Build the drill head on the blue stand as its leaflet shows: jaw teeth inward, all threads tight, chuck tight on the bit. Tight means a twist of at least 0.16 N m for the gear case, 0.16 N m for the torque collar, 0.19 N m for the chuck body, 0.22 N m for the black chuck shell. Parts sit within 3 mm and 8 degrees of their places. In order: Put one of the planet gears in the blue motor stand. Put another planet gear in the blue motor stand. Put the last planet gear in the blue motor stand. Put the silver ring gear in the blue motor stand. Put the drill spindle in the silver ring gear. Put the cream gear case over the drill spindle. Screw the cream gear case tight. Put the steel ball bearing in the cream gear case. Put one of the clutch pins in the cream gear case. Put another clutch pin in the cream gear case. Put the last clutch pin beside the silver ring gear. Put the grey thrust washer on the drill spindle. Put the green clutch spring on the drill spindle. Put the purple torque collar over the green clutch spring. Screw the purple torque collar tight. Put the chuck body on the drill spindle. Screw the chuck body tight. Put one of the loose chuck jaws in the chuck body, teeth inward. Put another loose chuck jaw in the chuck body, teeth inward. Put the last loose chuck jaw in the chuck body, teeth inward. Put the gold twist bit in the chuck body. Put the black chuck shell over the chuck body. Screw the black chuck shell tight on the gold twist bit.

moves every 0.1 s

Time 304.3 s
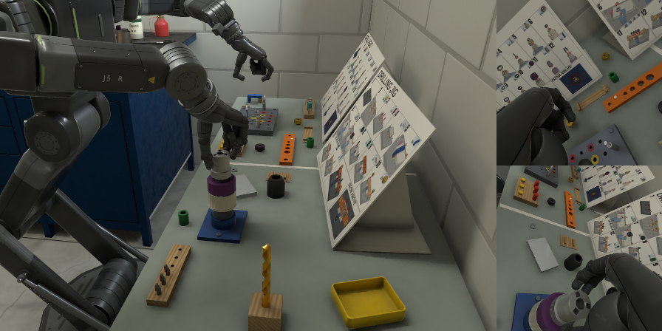C527 R484593441499600499553501585045t515517625i524576625m506577626r490540566l479539560e406529385 L502592571500600499401500514033t515486608i516420609m506456574r490459566l478460560e438541644

R499499501501445500500
R499499501501442500500
R500499501500441500500
R499499500500441500500e546503527
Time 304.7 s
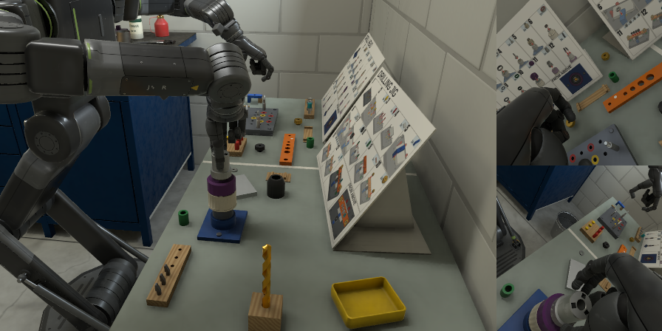C527 R484592441500600500482500598045t515517625i524576625m506577626r490540566l479539560e421533391 L502592571500600500401500514033t515486608i516420609m506456574r490459566l478460560e438541644

R499500500499441500500
R499500499499441500500e542495532
R499499500499441500500
R499499499499441500500e530491529
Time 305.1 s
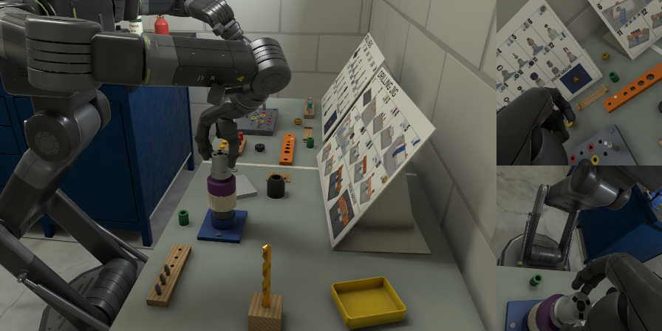C527 R483592441500600501419499558045t515517625i524576625m506577626r490540566l479539560e436532402 L502592571500600500401500514033t515486608i516420609m506456574r490459566l478460560e438541644

R499499499498441499500
R499499498498442499500e520484523
R499498498498457500500e513482517
R500498498499478500500
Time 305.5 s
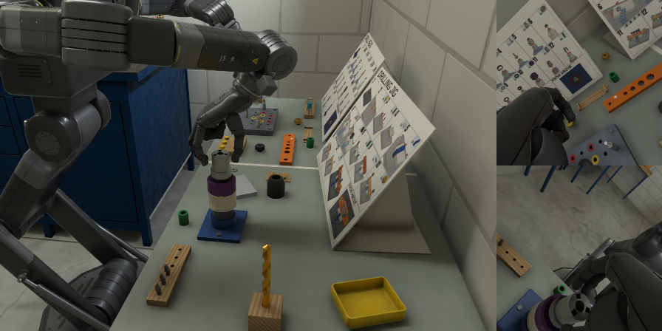C527 R483592441500600501400500490045t515517625i524576625m506577626r490540566l479539560e444527410 L502592571500600499401500514033t515486608i516420609m506456574r490459566l478460560e438541644

hold
hold
hold
Rt500505499i500496500m500495499
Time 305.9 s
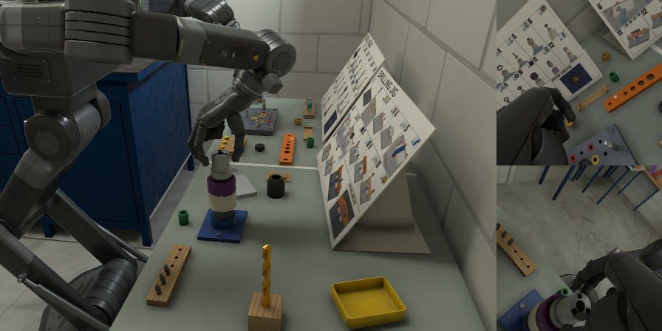C527 R484592441500600500401500485045t515517625i524576625m506577626r490540566l479539560e445526411 L502592571500600499401500514033t515486608i516420609m506456574r490459566l478460560e438541644

Rt500506499i500495500m500494499
Rt500505500
Rt500503500i500495500m500496500
Rt500498500i500495500m500496500
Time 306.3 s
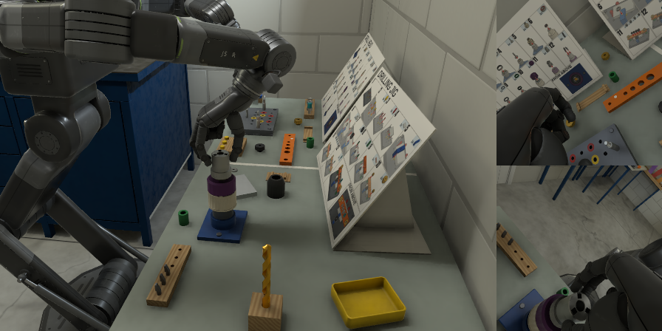C527 R484592441500600500401500485034t515522624i524571625m506571625r490540566l479539560e445526411 L502592571500600499401500514033t515486608i516420609m506456574r490459566l478460560e438541644

Ri500495500m500496500
Ri500495500m500496500
Ri500495500m500496500
Ri499500500m500496500
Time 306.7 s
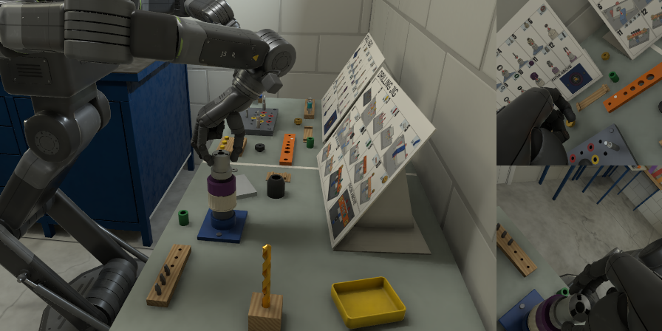C527 R484592441500600500401500485031t515519624i524565626m506566625r490540566l479539560e445526411 L502592571500600499401500514033t515486608i516420609m506456574r490459566l478460560e438541644

Rt500504500i499498500m500499500
Rt501510499i499496499m500497499r500500498l500501498
Rt501512498i499494498m500496498r500500497l501500497
R499500500500501500500t500509498l501500497
